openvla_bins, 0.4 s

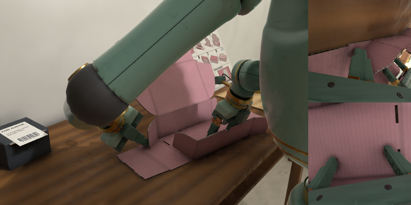R 194 89 950, -24 76 60, 74 -26 63, 89. L -28 107 894, 57 46 68, 54 -83 11, 0. Base. Camera 463, 0 -92 -38

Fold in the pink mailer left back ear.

128 128 128 128 128 128 208 135 128 125 125 126 132 1 128 128 128
